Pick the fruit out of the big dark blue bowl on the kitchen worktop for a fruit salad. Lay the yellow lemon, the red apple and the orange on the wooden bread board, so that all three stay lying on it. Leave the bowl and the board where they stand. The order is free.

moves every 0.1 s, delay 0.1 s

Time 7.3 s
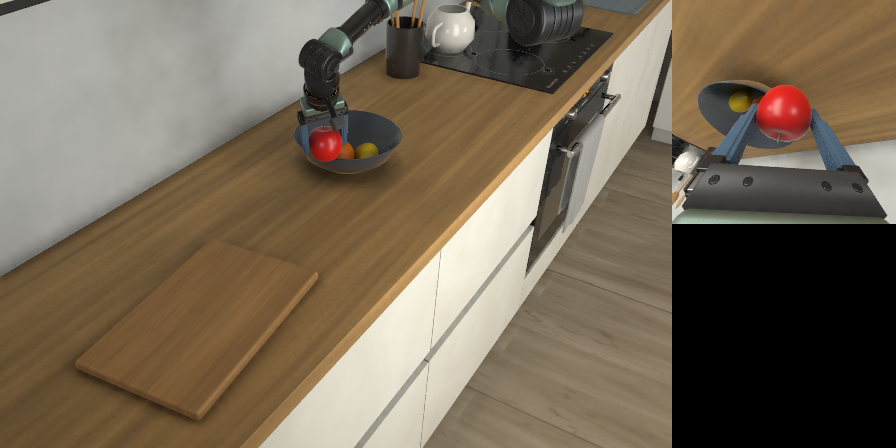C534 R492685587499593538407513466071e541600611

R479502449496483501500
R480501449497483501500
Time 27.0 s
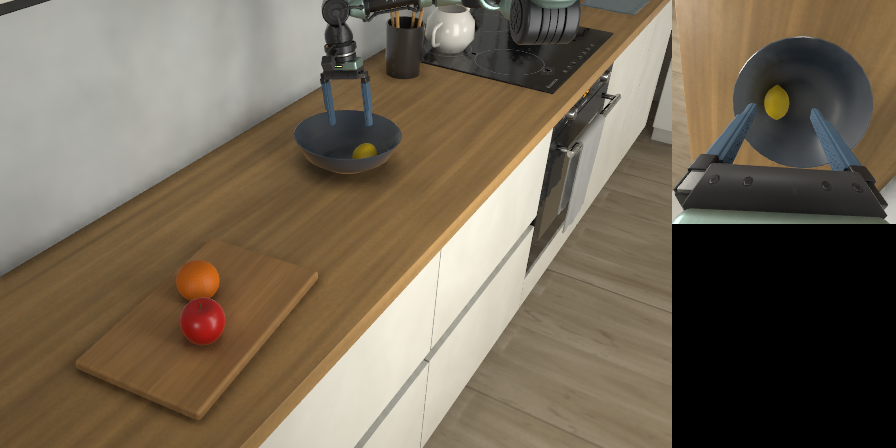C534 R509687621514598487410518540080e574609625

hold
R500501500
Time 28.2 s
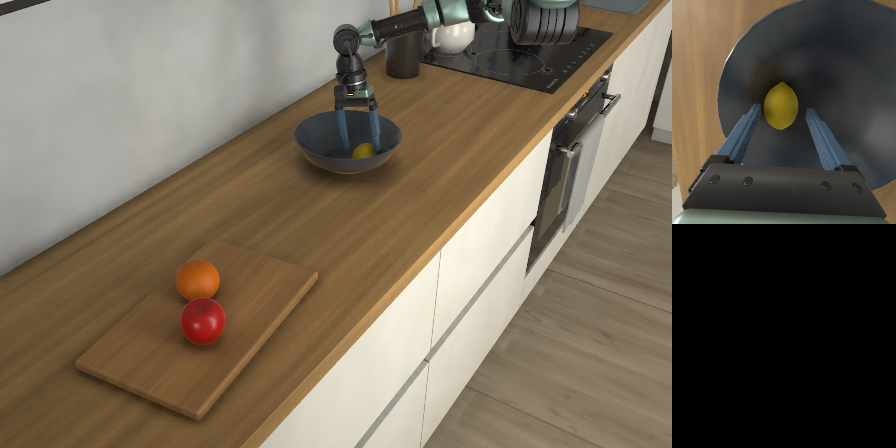C534 R515704620514598487410518540067e577617624

R496510501
R496509501500500500503
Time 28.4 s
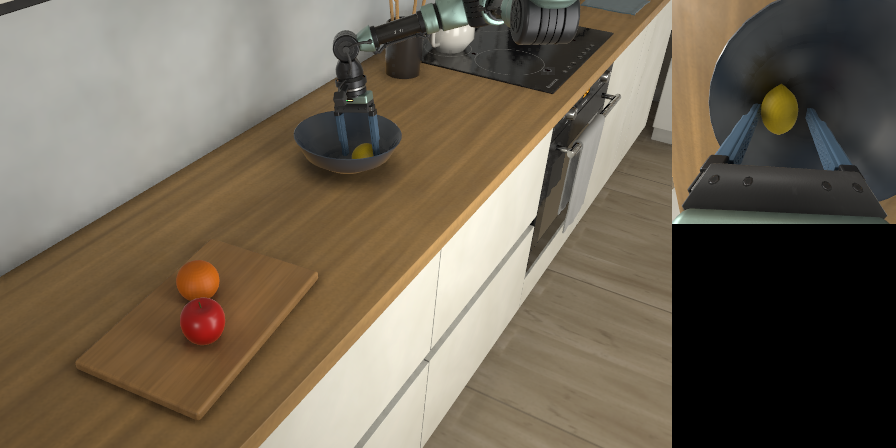C534 R514706621514598487410518540067e576618624

R497505501
R499502500500499500496
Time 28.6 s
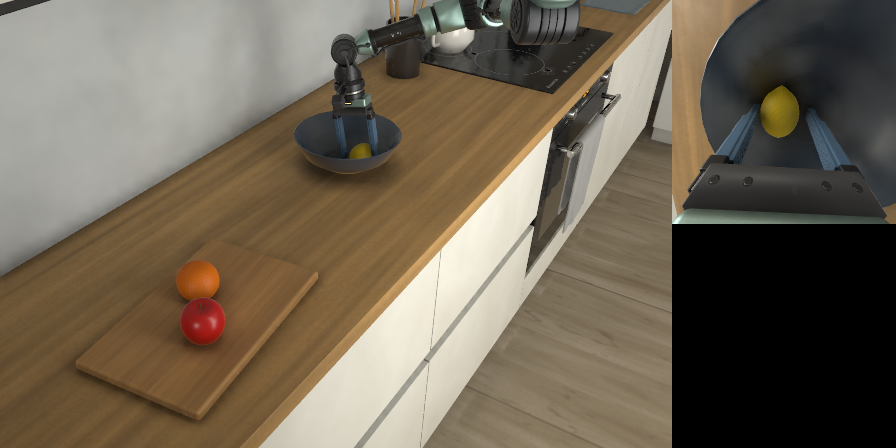C534 R513708621515598487410519540070e575619623

hold
hold
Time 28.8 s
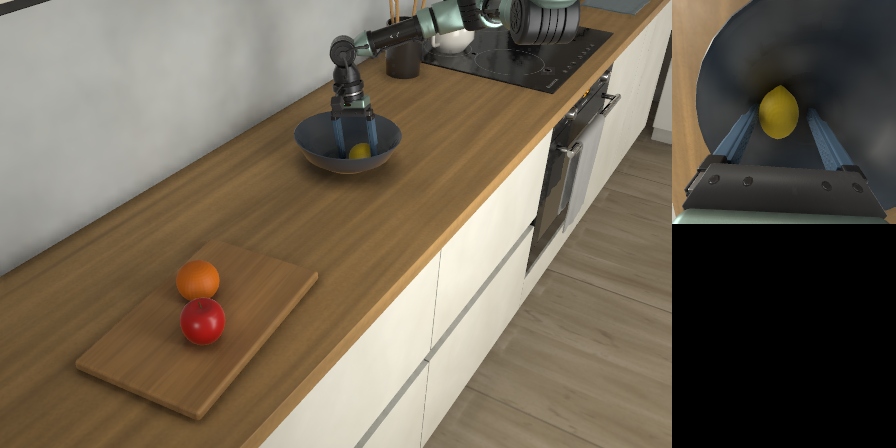C534 R513708621515598487410519539066e575619623

hold
hold
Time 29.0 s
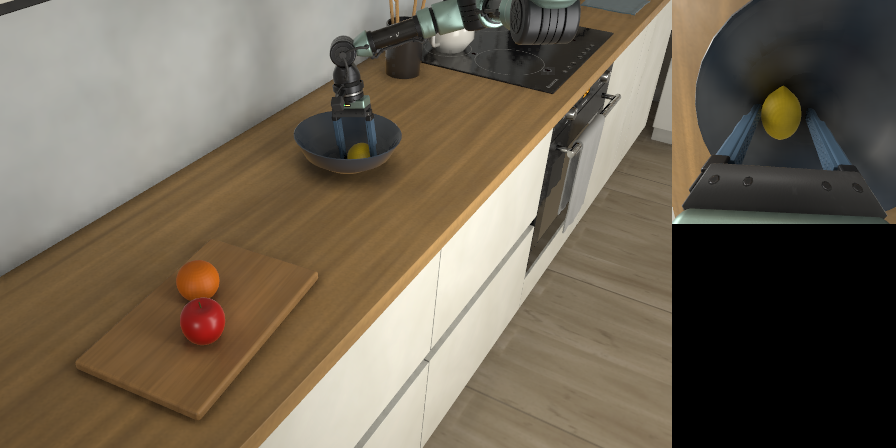C534 R513708621515598487410519539065e575619623

hold
R500500500500501500495
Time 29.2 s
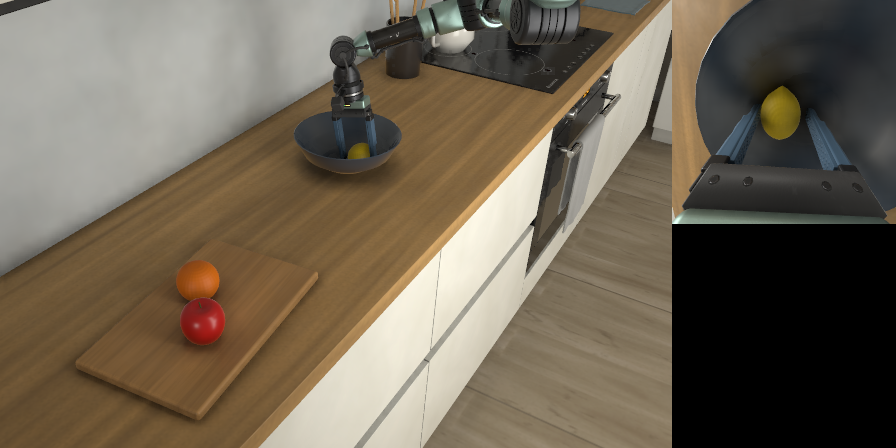C534 R513708621515598487410518539065e575619623

hold
hold
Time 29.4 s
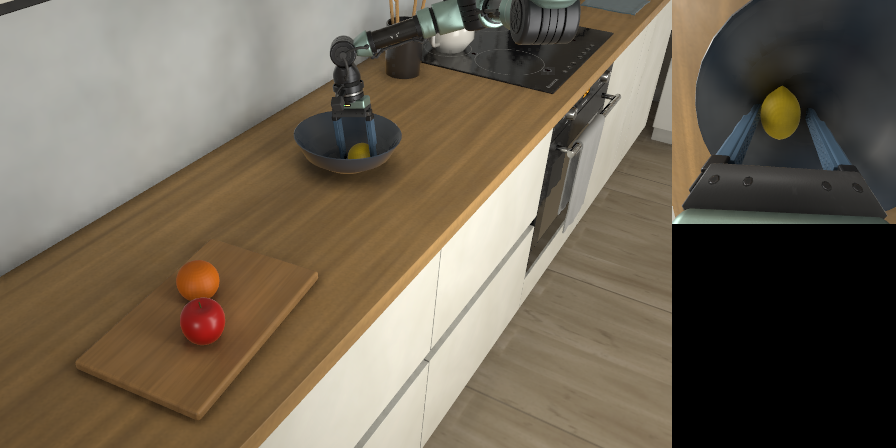C534 R513708621514598487410518540065e575619623

hold
R500500500500500500505
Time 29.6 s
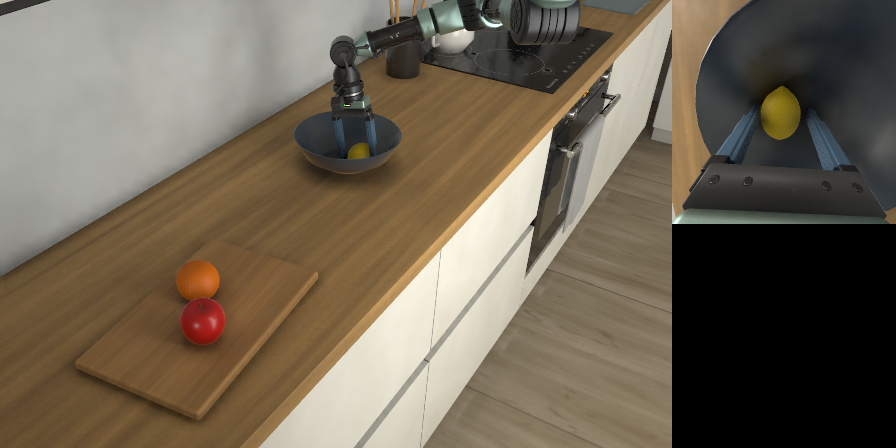C534 R513708621515598487410519540061e575619623

R500500500500500500505
R500500500500500500505
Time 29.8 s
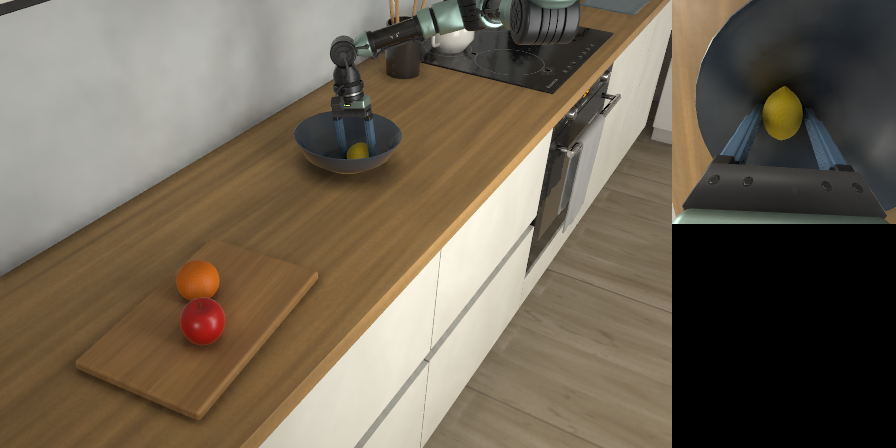C534 R513708621514598487410519540056e575619623

R500500500500500500505
R500500500500500500505
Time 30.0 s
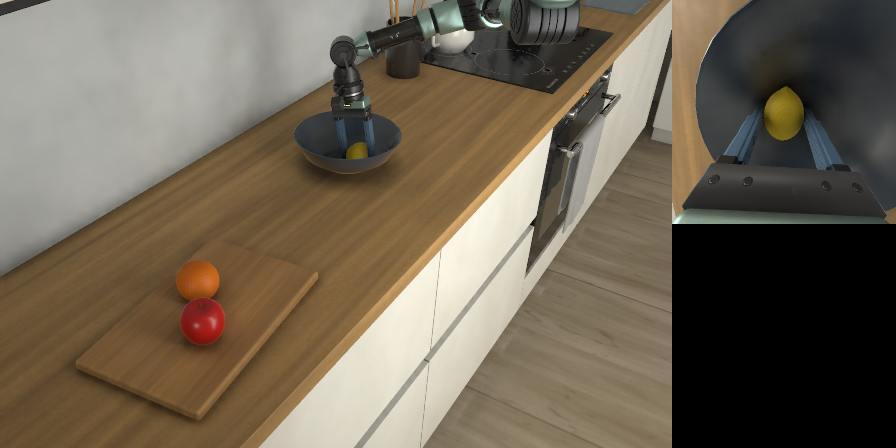C534 R513708621514598487410519540054e575619623

R500500500500499500505
R500495500
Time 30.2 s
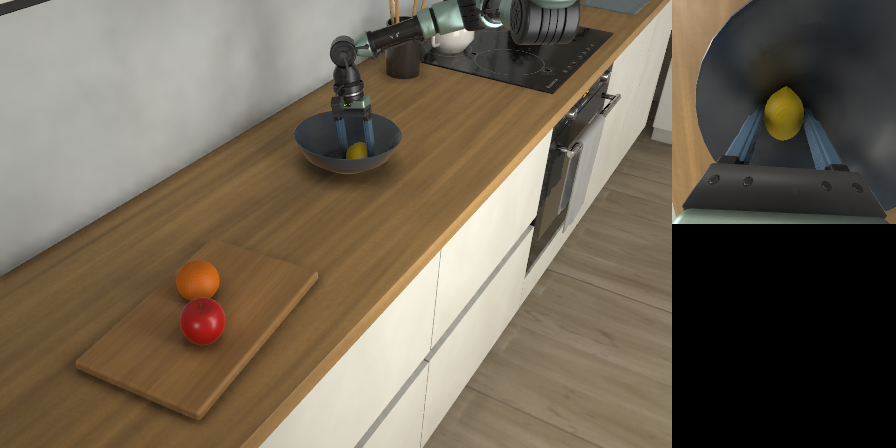C534 R513708621514598487410519540053e575619623

R500488500500500500505
R499477500e506491503
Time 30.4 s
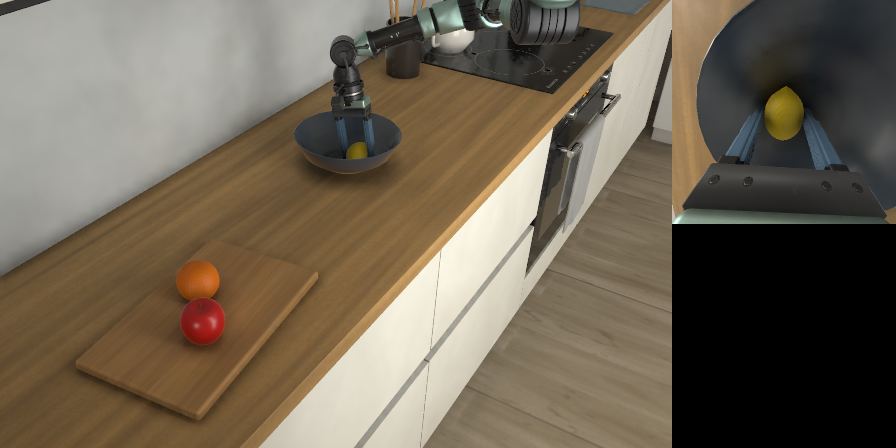C534 R513707621515598487410519539052e575618624

R499466498500500500505e506487504
R498462495500500500500
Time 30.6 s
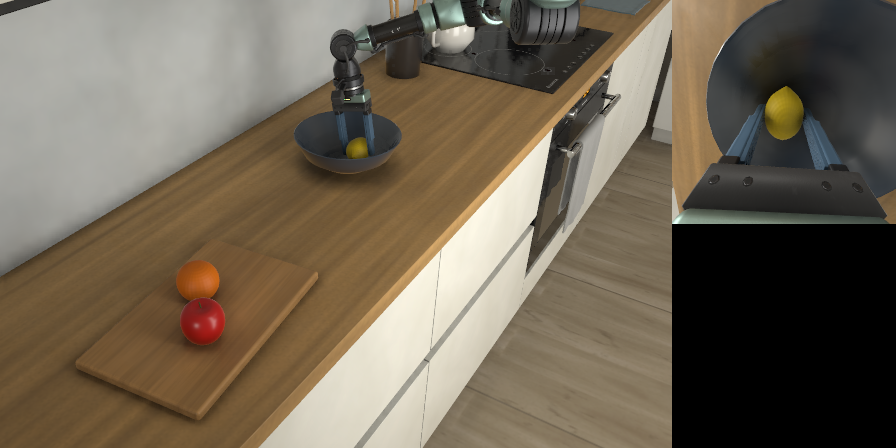C534 R513701621514598487410518539052e577615625

R496464491
R496471489
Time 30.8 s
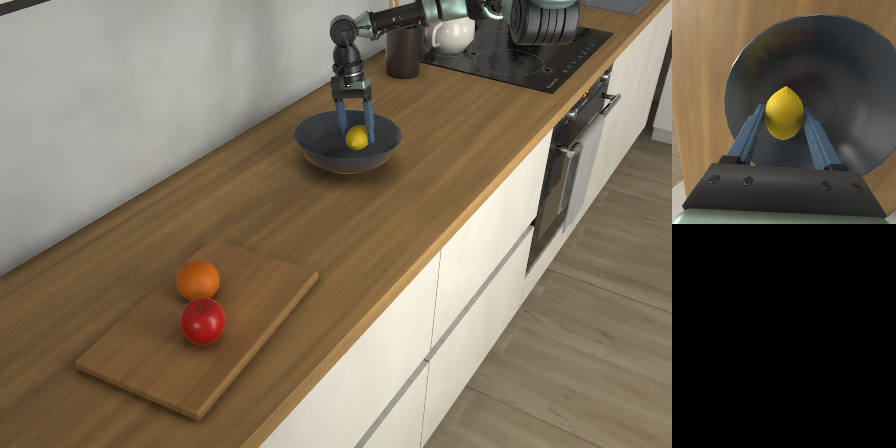C534 R512690619514598487410518539052e577611625

R497480491
R498489495
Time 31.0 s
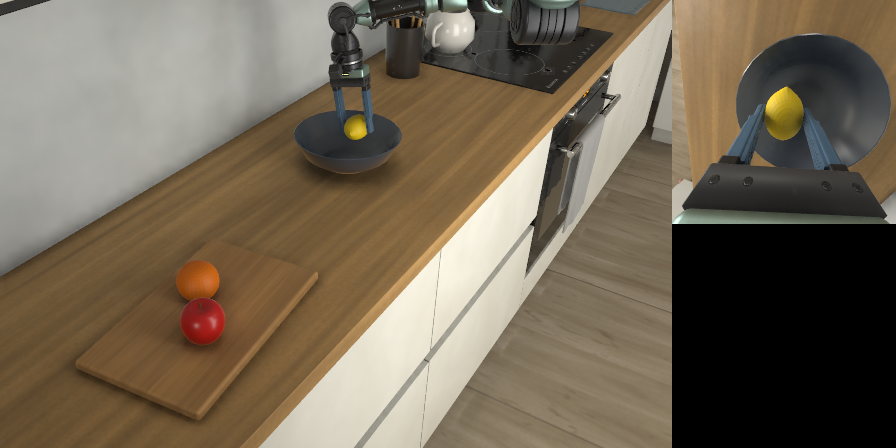C534 R512686617514598487410518539052e577609626

hold
hold
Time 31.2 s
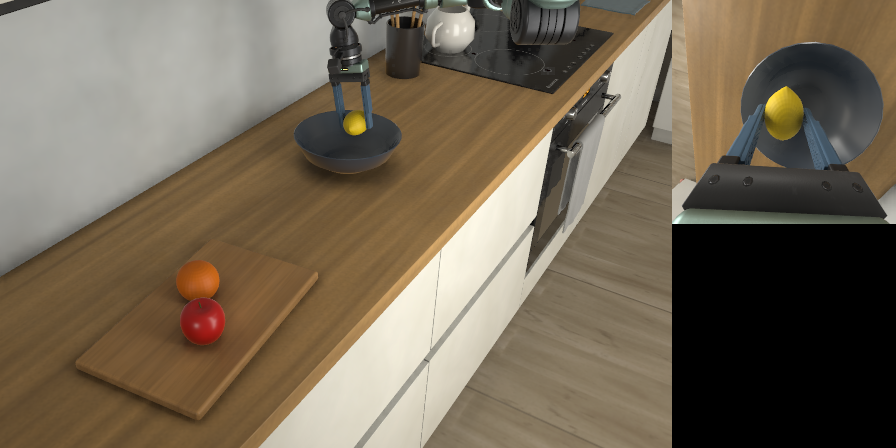C534 R511685616514598487410518539052e577608626

R500500500
hold
R498499495500499501500
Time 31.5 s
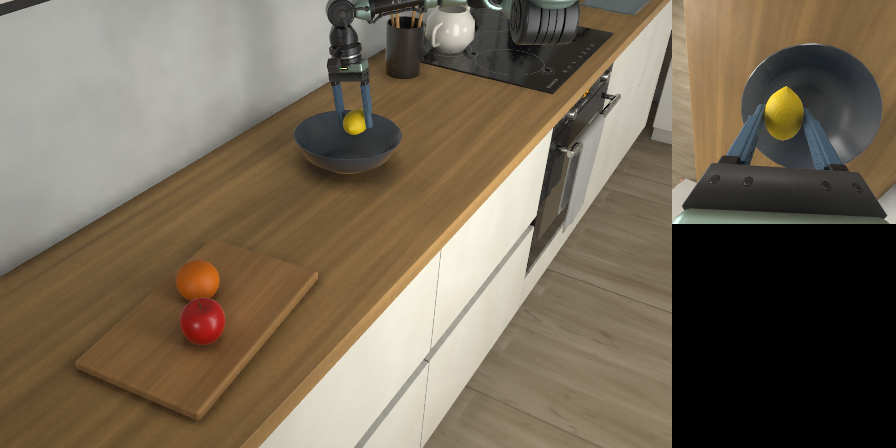C534 R511685616514598487410518539052e577608626

R494499486500498501500
R488497473500496502500
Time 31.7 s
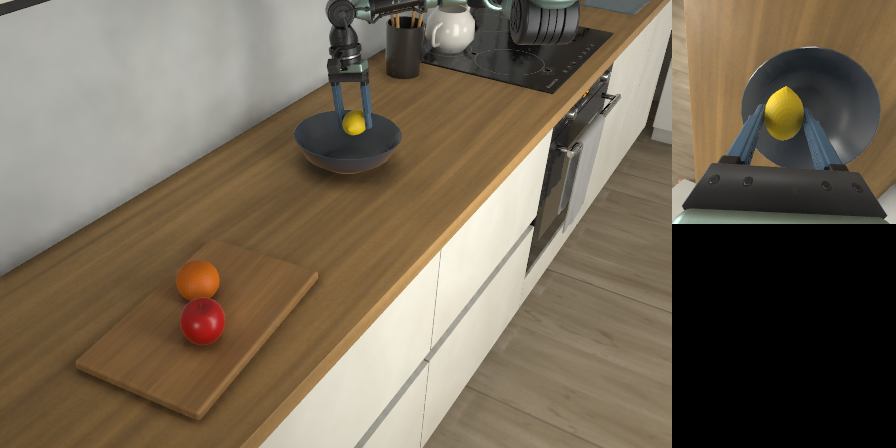C534 R509684612513598488409517537052e576608625

R483496461499493503500
R480496454499492504500
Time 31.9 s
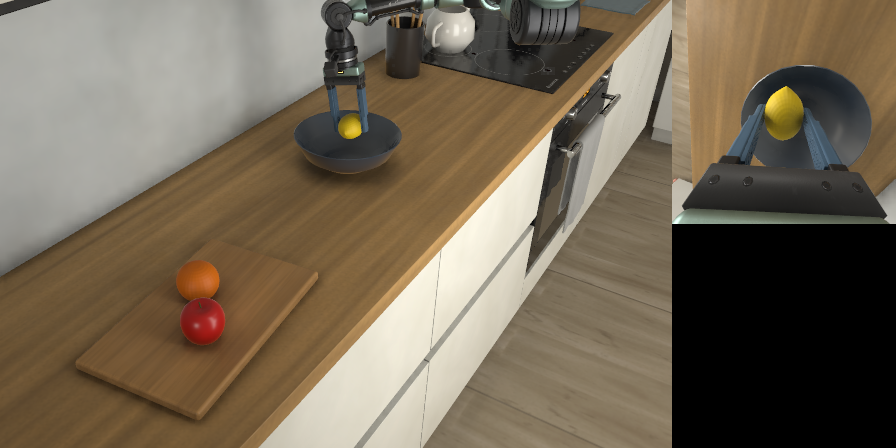C534 R506684605512599488407515533052e572608625

R480496451499492504500
R480497450499492504500
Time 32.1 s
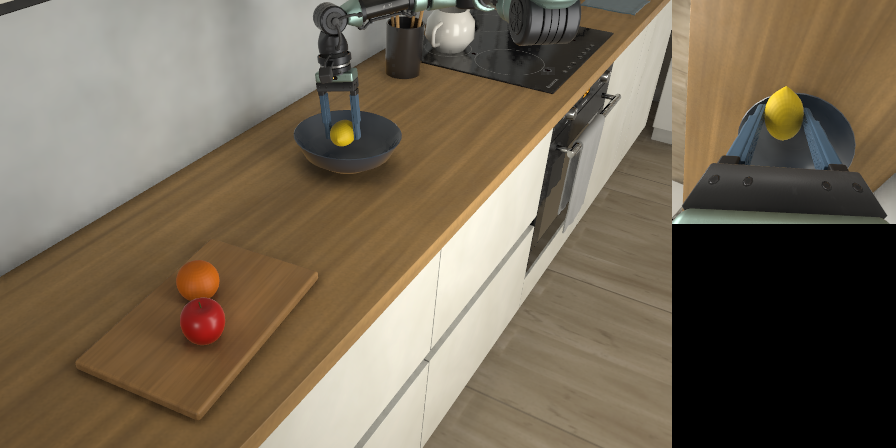C534 R502683594510599488405513527052e567609624

R479498450499491504500
R479498451500491504500
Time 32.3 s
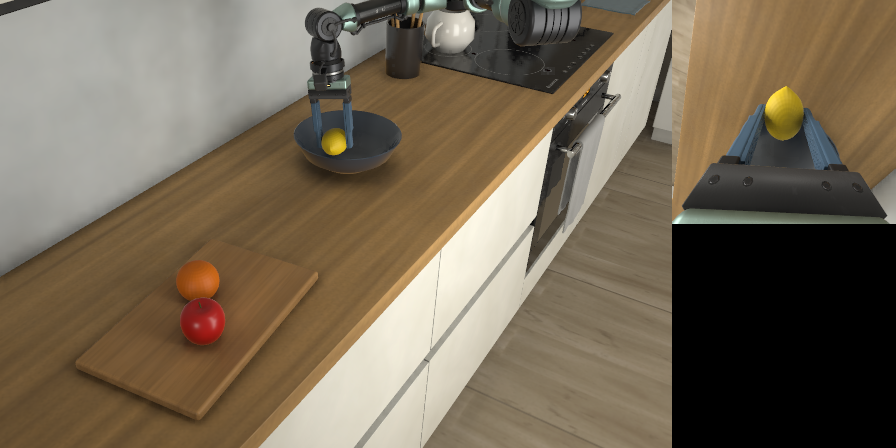C534 R497682583508599488403510521052e561609621

R479499451500492505500e469504485
R479499450500492505500e468506482
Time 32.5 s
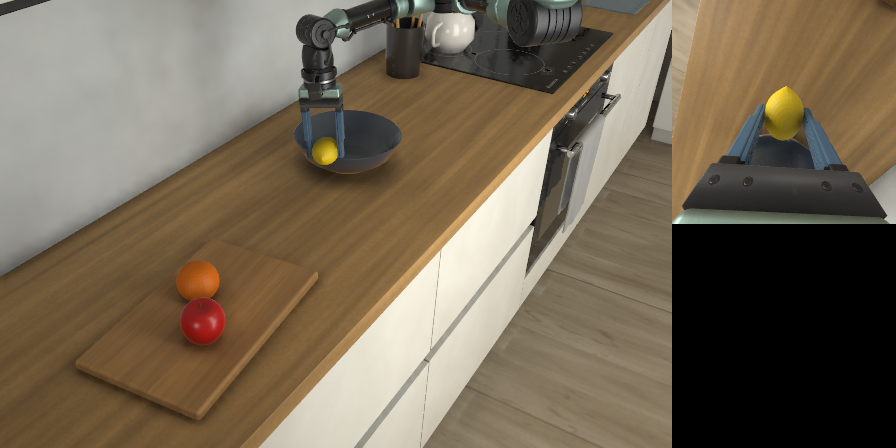C534 R492682572505599489401507514052e554610618

R479499449500491504500
R479500449500491504500
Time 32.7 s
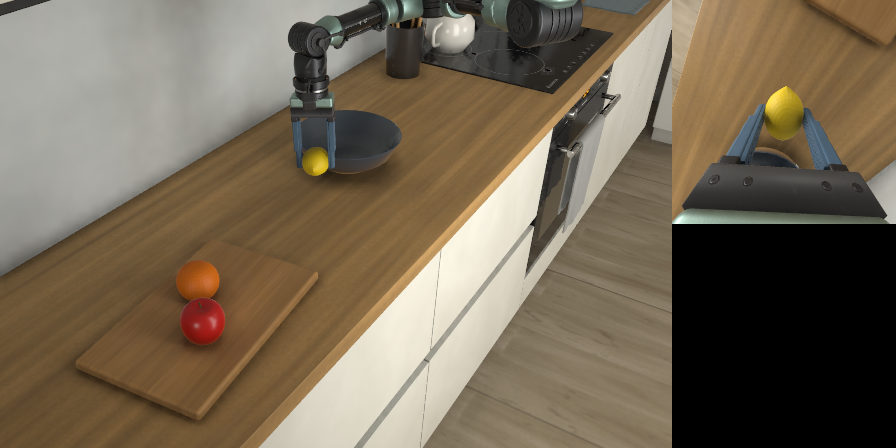C534 R488682561503599490400504507052e546611613

R479500450500492504505
R480500450500491504500
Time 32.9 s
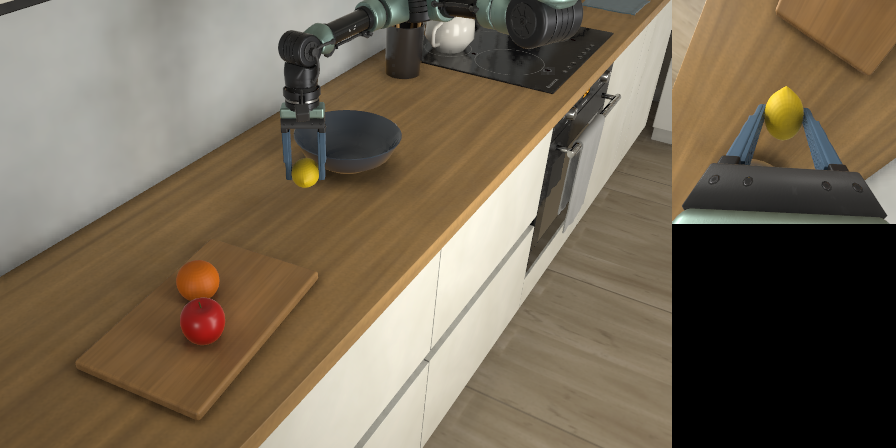C534 R482682547500600490400500499052e538611607

R479500450500491505500
R479500449500492505500
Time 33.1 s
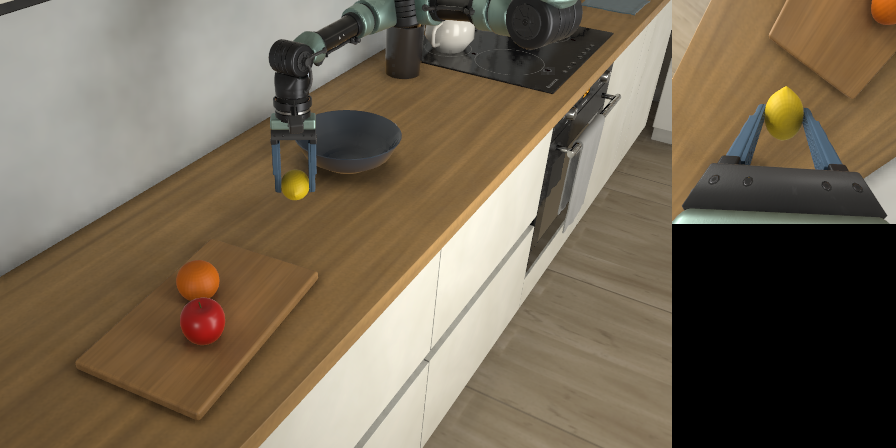C534 R478682539498600490400498494052e531611600

R479499449500492504500
R480501450501491504500
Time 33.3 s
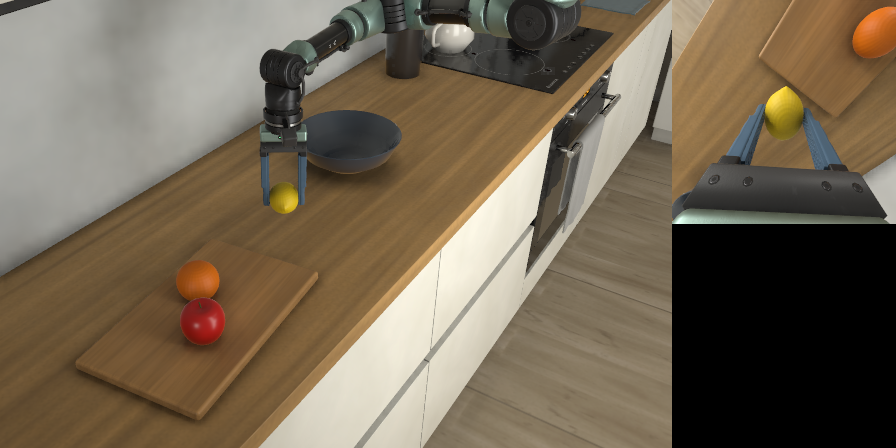C534 R473682527496599490401495488052e524611591

R480507452501491504500
R483517459501493504500
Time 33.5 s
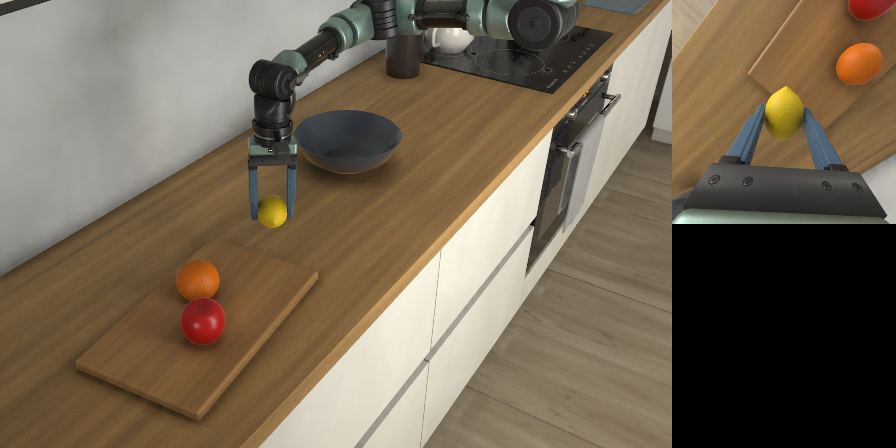C534 R468685514494599491402492480052e519611581

R487528469500495503500
R491530481500497502500
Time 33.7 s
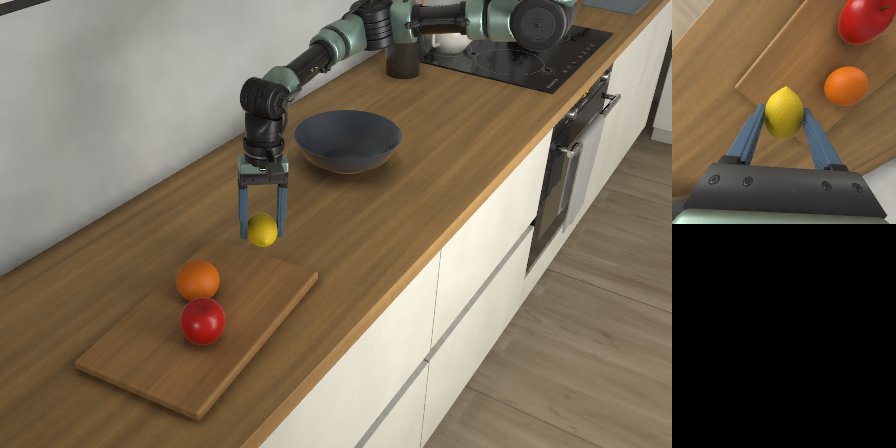C534 R466690509492599492403490477052e517614574

R496523492
R499514498500499501500
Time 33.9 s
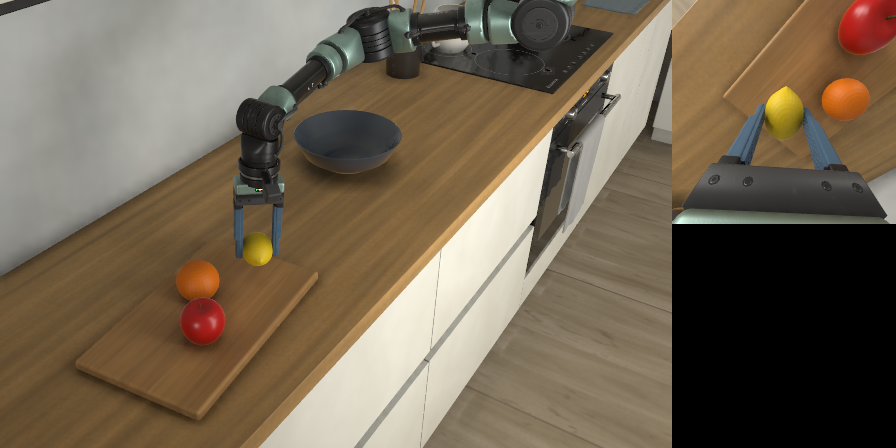C534 R465695507492599492403490476052e516617571

hold
hold
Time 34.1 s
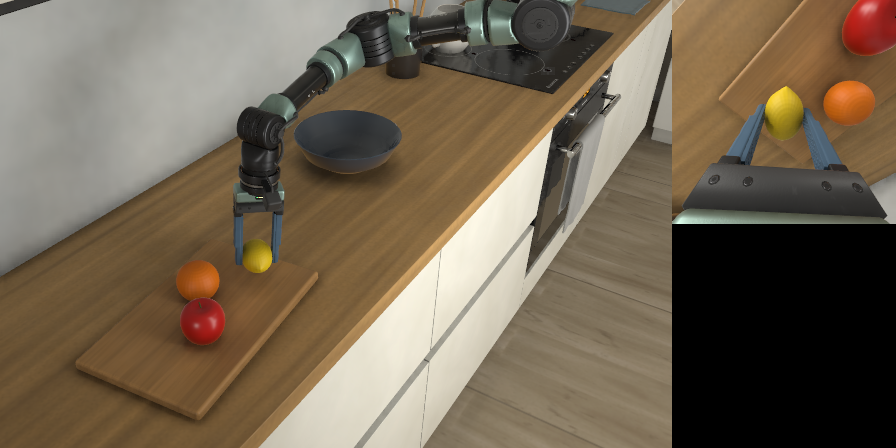C534 R465697507491599491404489475052e516617570

hold
R500500501
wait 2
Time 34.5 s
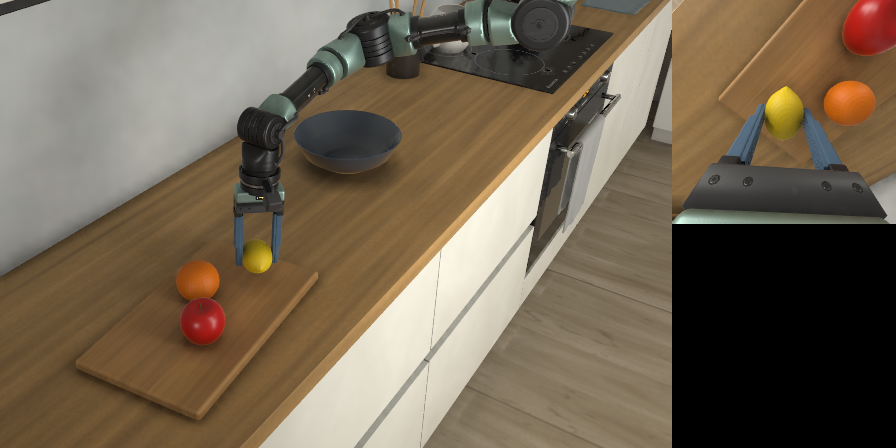C534 R465697507491599491404489475052e517617570

hold
R500511501
R500520501
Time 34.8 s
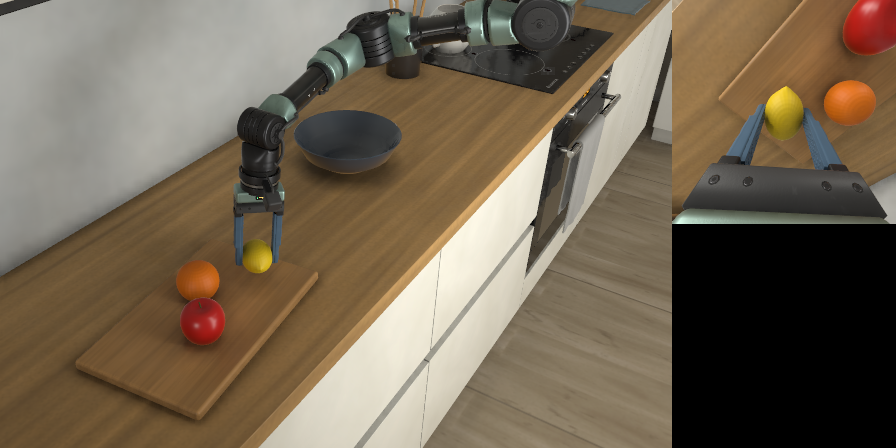C534 R465698507491599491404489475052e517618570

R501519500
R500512499
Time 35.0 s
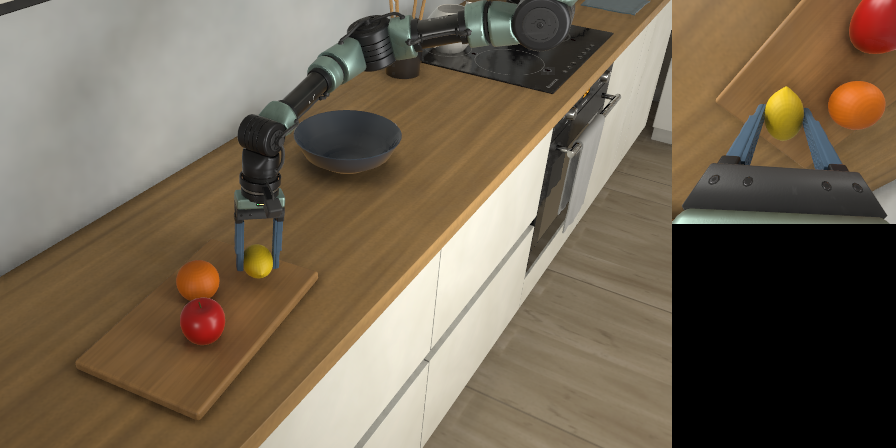C534 R465702507491599491404490475052e517620569

R500505500
R500501500
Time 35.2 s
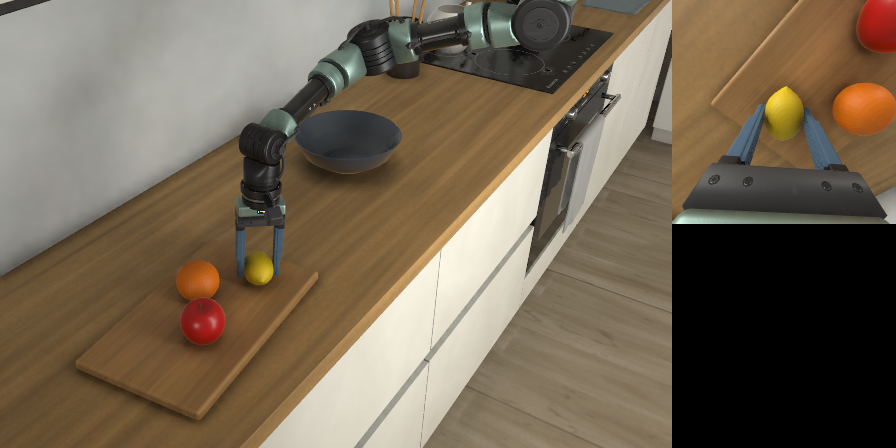C534 R465704507491599491404489475052e517621569

hold
hold
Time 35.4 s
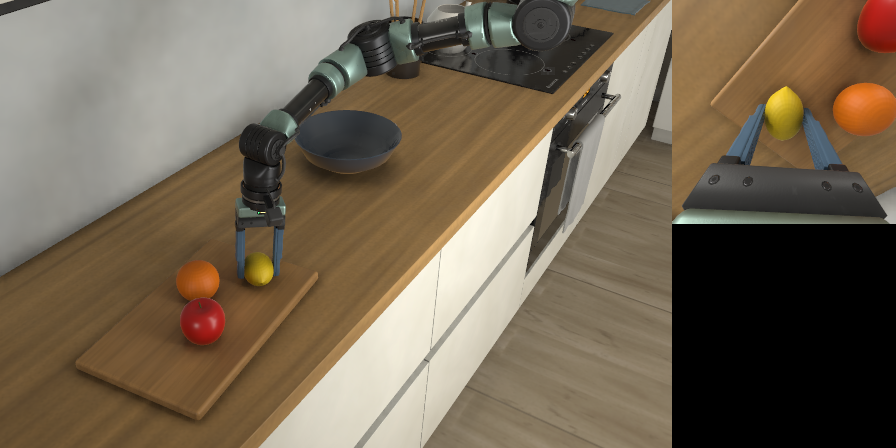C534 R465704507491599491404489475052e517621569

R500501500500500500528
hold
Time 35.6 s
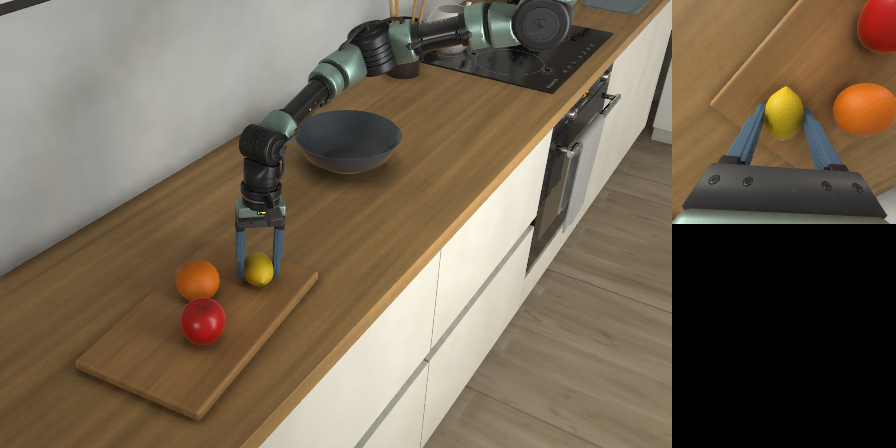C534 R465704507491599491404489475052e517621569

hold
hold
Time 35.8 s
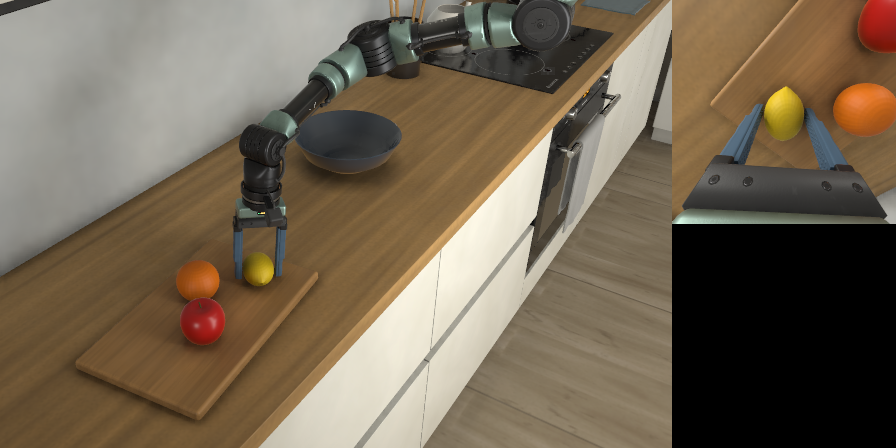C534 R465704507491599491404489475075e517621569

R500498500
R501490501
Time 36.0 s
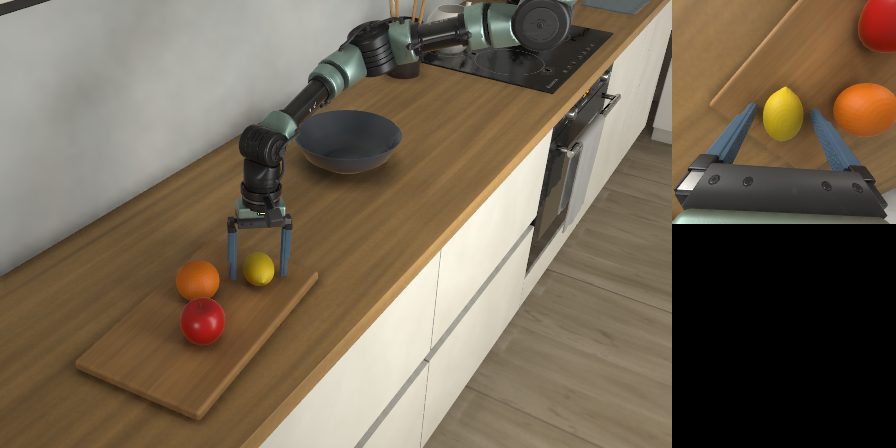C534 R465704507491599491404489475080e517621569

R501481502
R503470504e500489511
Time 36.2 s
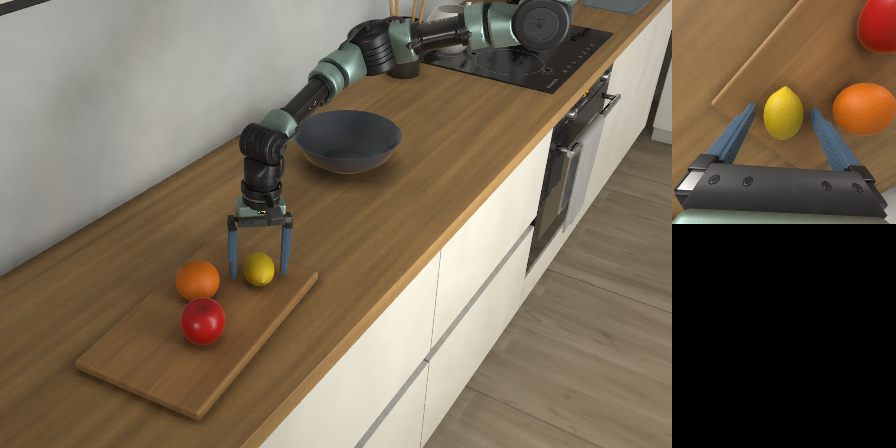C534 R465701508491599491404489475080e517619571

R506463505
R511462505
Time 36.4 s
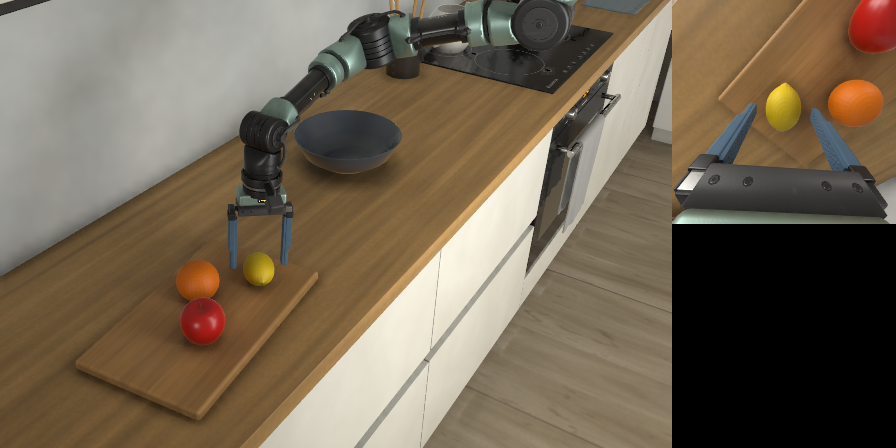C534 R466694508491599491404489475080e517616574

R515465505
R514473504
